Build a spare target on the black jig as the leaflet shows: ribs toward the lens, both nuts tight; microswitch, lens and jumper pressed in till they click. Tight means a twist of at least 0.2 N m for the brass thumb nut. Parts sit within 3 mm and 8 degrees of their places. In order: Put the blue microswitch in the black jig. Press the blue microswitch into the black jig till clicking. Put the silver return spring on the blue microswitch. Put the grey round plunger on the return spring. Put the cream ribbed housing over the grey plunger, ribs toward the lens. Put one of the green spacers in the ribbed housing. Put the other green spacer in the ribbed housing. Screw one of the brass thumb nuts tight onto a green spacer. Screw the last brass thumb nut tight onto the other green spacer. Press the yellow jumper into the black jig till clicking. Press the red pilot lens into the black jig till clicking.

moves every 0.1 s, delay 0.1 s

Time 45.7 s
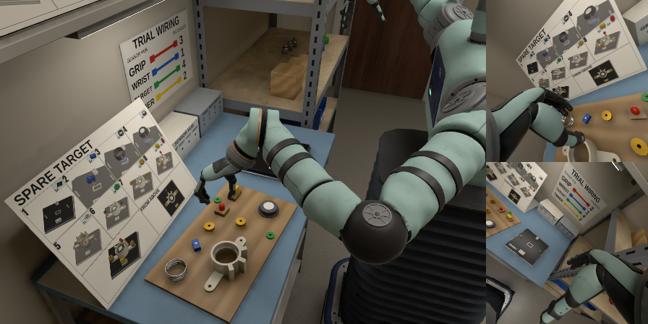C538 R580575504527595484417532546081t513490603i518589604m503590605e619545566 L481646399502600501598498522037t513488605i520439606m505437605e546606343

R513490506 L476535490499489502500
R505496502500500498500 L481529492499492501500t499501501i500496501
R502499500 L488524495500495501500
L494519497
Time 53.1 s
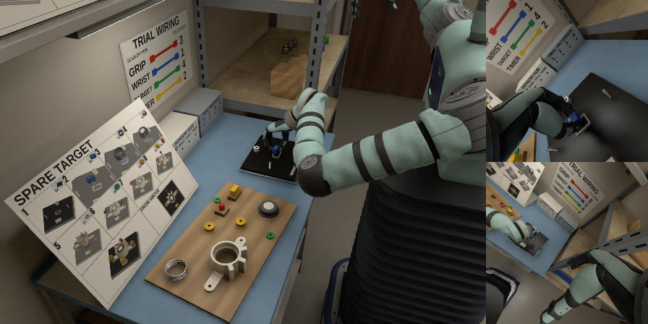C538 R585572507531593483419536547081t513490603i518589604m503590605e622544566 L524667485500600501594500465011t512472605i520449606m505448605e540627401

hold
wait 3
L501499498
hold
hold
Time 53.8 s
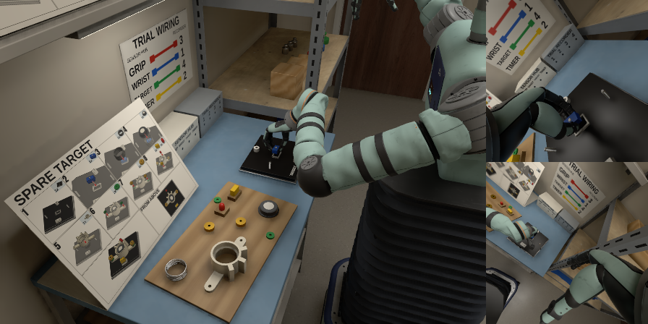C538 R585572506531593483419536547081t513490603i518589604m503590605e622544566 L524668485500600501594500465011t512472605i520449606m505448605e540627401

hold
L501500499500499500500
L502502499500496500500
L502502500500495500500
L502502500
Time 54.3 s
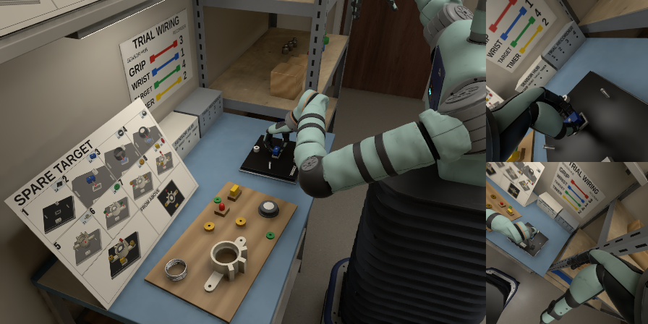C538 R585572506531593483419536547081t513490603i518589604m503590605e622544566 L524669485500600501595500469011t512472605i520449606m505448605e540628401

L501501499
L500501499
L500501499
L501500499
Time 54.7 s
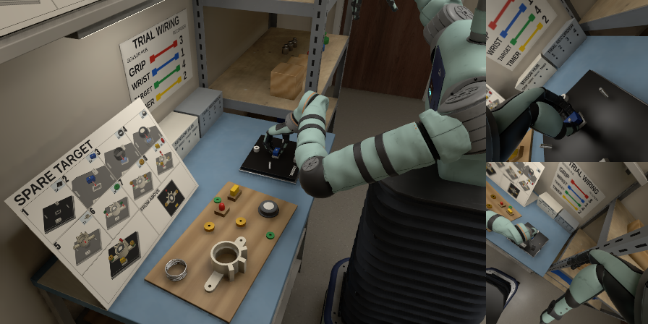C538 R585572506531593483419536547081t513490603i518589604m503590605e622544566 L524670485500600501595500470011t513472605i520449606m505448605e541629402

L501500499
L500501499
hold
L501500499
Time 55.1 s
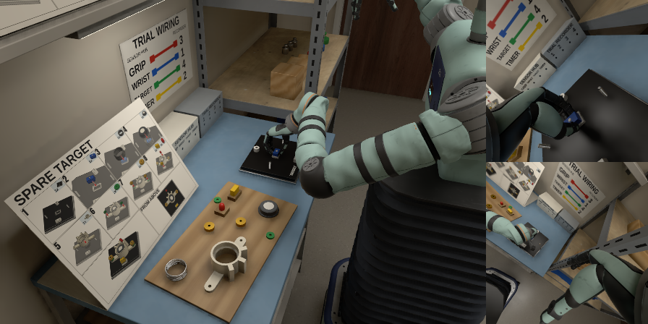C538 R585572506531593483419536547081t513490603i518589604m503590605e622544566 L524671485500600501595500470011t513472605i520449606m505448605e541629402

L501501499
L500499499
hold
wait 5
L501499498
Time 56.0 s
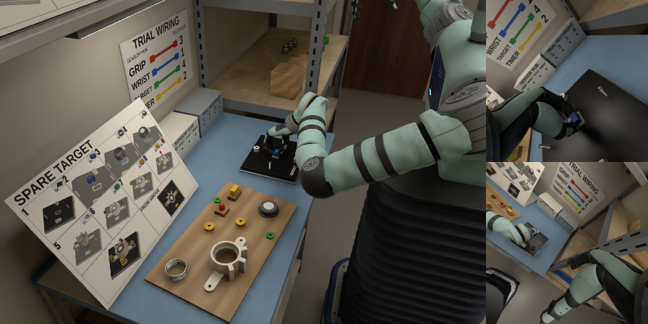C538 R585572506531593483419536547081t513490603i518589604m503590605e622544566 L524671485500600501595500470011t513473605i520449606m505448605e541629402

L501500498
L501501499
hold
L501502499
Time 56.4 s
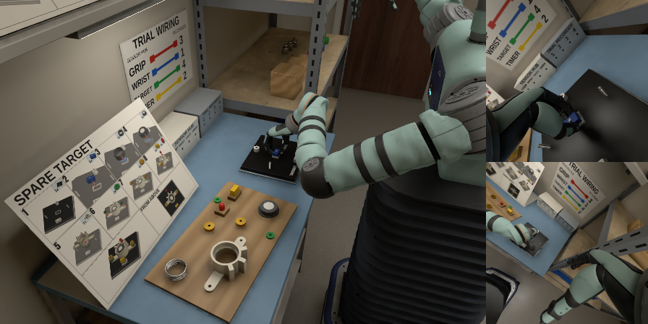C538 R585572506531593483419535547081t513490603i518589604m503590605e622544566 L524671485500600501595500470011t513473605i520449606m505448605e541629402

hold
L501503498
hold
L501504499
hold
L500499499
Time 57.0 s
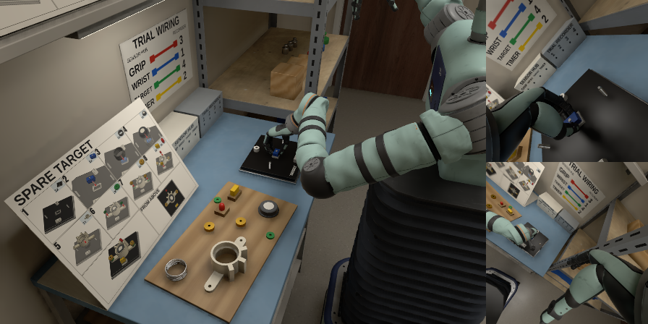C538 R585572506531593483419535547081t513490603i518589604m503590605e622544566 L524671485500600501595501470011t513473605i520449606m505448605e541629402

L501499499
hold
hold
L501499498
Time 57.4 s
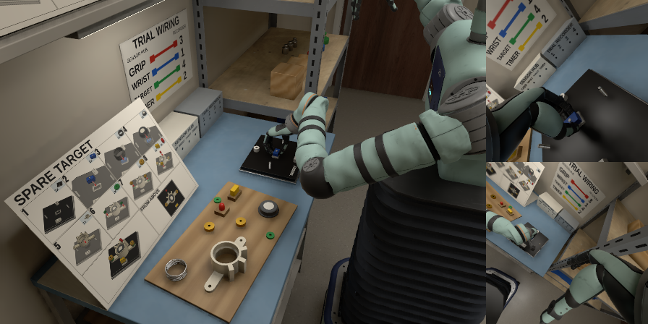C538 R585572506531593483419536547081t513490603i518589604m503590605e622544566 L524671485500600501595500470011t513473605i520449606m505448605e541629402

hold
Lt501492498i499505499m500504498
Lt500498500i500501500m500501500
Lt500501500i500499500m500499500
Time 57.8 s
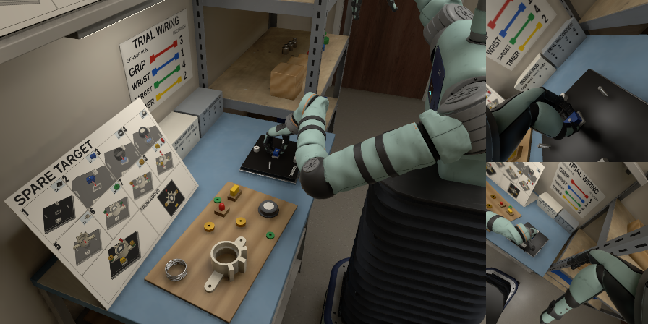C538 R585572507531593483419536547081t513490603i518589604m503590605e622544566 L524671485500600501595500470012t513473605i520449606m505448605e541629402

Lt500501500i500499500m500498500
Lt500502500i500498500m500498500
Lt500502500i500497500m500497500
L501499499t500504500i500495500m500496500
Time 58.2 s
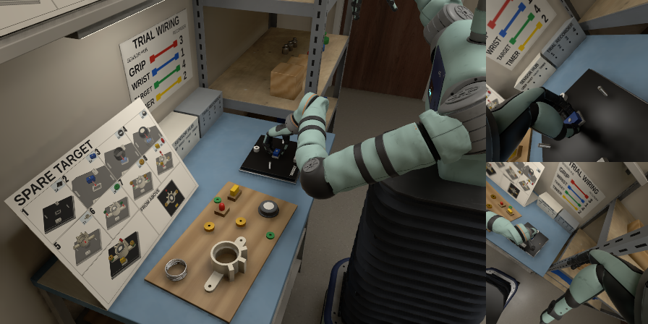C538 R585572506531593483419536547081t513490603i518589604m503590605e622544566 L524671485500600501595500470016t512475605i520447606m505446605e541629402

Lm500498500
Lm500499500
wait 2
Li500501500
L500498499
L500494499
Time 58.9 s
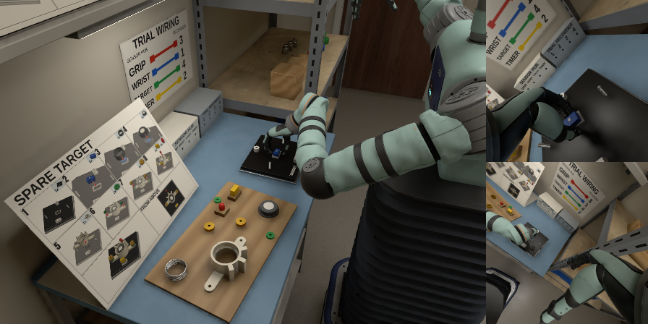C538 R585572506531593483419536547081t513490603i518589604m503590605e622544566 L524671485500600501595500470023t512479605i520443606m505443605e541629402

L500489499t500499500
L501488498
L501489498500500499500
L501493499
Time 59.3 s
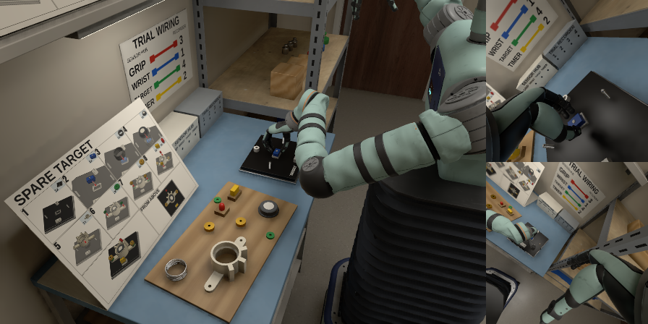C538 R585572506531593483419536547081t513490603i518589604m503590605e622544566 L524667484501600501595500470022t512478605i520444606m505443605e541628402

hold
hold
Lt500498500i500502500m500501500
Lt500494500i500507500m500505500
Li500508500
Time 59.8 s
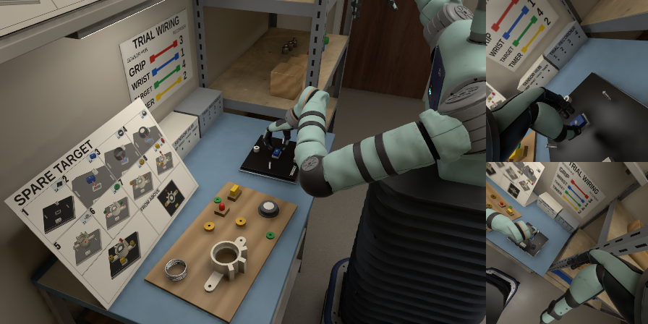C538 R585572506531593483419536547081t513490603i518589604m503590605e622544566 L524666485501600501595499470020t513477605i520444606m505444605e541628402

Lt500494500i500507499m500505500
Lt500495500m500505500
Lt500496499i499504499m500502499
Lt501487495i499507498m500506497
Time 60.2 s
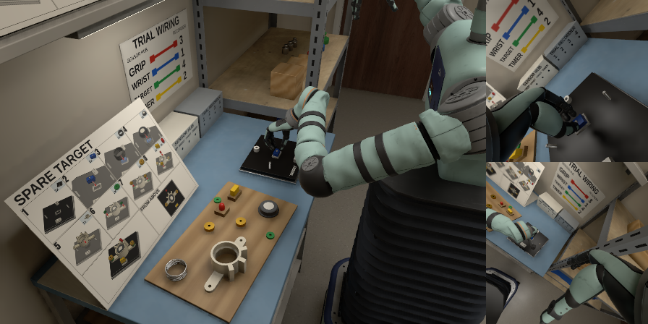C538 R585572506531593483419536547081t513490603i518589604m503590605e622544566 L524666485501600501595499470006t513470605i520452605m505450606e541628402

Lt500497499i500501500m500502500
L500499499t501492497i499503499m500504499
L501500499t501488496i499505498m499506498
L501500499t500504502i500498501m500500501
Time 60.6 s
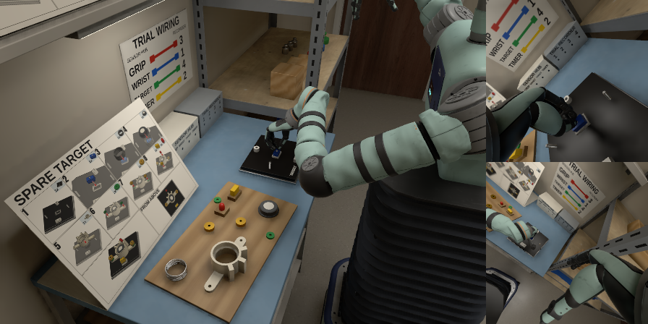C538 R585572506531593483419536547081t513490603i518589604m503590605e622544566 L524667485501600501595499470000t513463603i519455605m505454604e541628402

L501500499
L501500499t500507502
L501500499i500499500
L501500499
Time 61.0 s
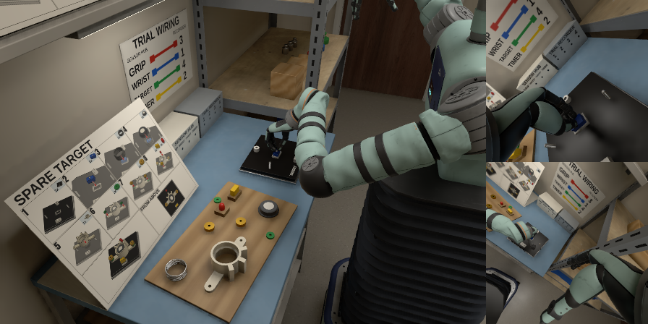C538 R585572506531593483419536547081t513490603i518589604m503590605e622544566 L524667485501600501595499470001t513468604i520453606m505453605e541628402

L501501499
hold
L501500499
L501500499
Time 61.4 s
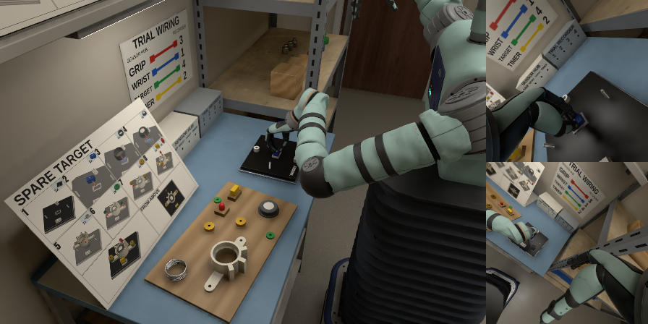C538 R585572506531593483419536547081t513490603i518589604m503590605e622544566 L524668485501600501595499470003t513469604i520453605m505453605e541629402

L501501499m500499500
hold
L501502499
L501503499i501499500
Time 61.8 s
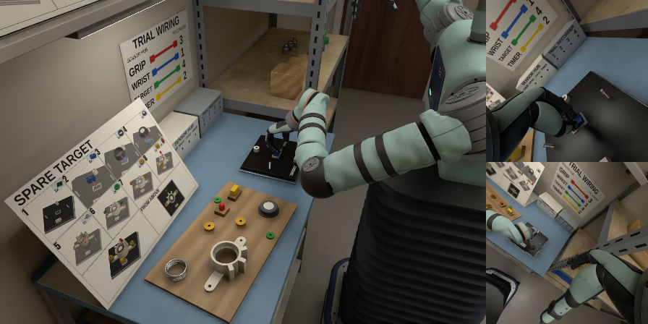C538 R585572506531593483419535547081t513490603i518589604m503590605e622544566 L524668485501600501595499470002t513468604i520454605m505453605e541629402

L501504499500500500500
hold
L500499499500500500500i501498501
L501499499m500498501
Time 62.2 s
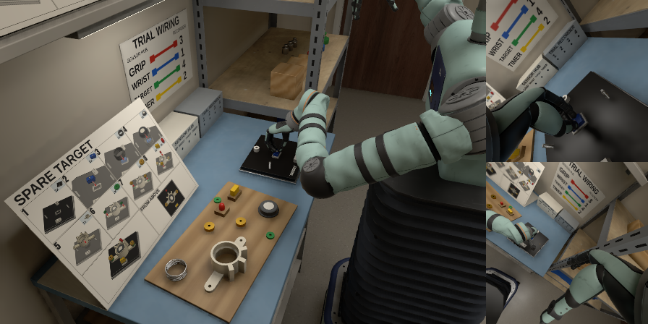C538 R585572506531593483419535547081t513490603i518589604m503590605e622544566 L524668485500600501595500470002t513468604i520454605m505454605e541629402

Li500497501
Li499500500
hold
hold
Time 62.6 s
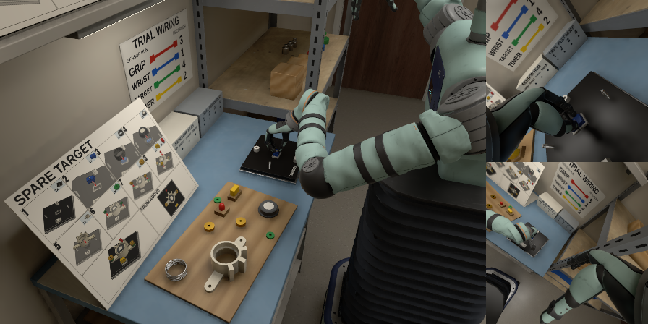C538 R585572506531593483419536547081t513490603i518589604m503590605e622544566 L524668485500600501595500470003t513468604i520452606m505453605e541629402

L501495499t500503500i500498500m501496501
L500490496t500508500i500492500m501489501
L492486484t500513500i500487500m500486500
L483483469t500517500i500483500m500484500
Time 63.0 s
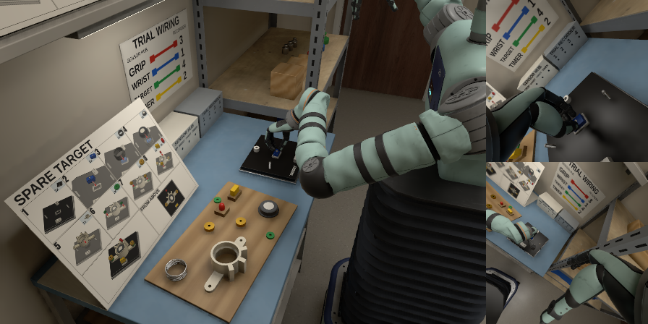C538 R585572507531593483419536547081t513490603i518589604m503590605e622544566 L524666484500600501595500470008t513471604i520450605m506449606e541629401

L477484460t500519500i500482500m499484500
L474488456500501499500t500520500i500481500m500483500
L473492454t500514500e494486455
L473495454e497485455
